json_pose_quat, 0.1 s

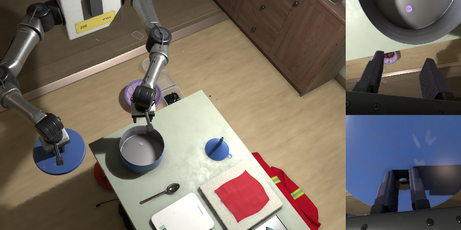R 620 -420 957, 0 0 -100, 0 -100 0, 20. L 644 -59 925, -3 1 -100, -41 -91 1, 55. Base. Camera 1282 -455 2227, -39 34 -86, 53 84 9
{"right": {"position": [0.620, -0.420, 0.957], "rotation": [0.000, 1.000, 0.000, -0.001], "gripper": 0.020}, "left": {"position": [0.644, -0.059, 0.925], "rotation": [0.000, -0.977, 0.211, 0.017], "gripper": 0.055}, "base": [0.000, 0.000, 0.000]}

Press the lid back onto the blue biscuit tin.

{"right": {"position": [0.625, -0.405, 0.957], "rotation": [0.000, 1.000, 0.000, -0.002], "gripper": 0.000}, "left": {"position": [0.638, -0.050, 0.925], "rotation": [-0.002, -0.974, 0.227, 0.010], "gripper": 0.060}}
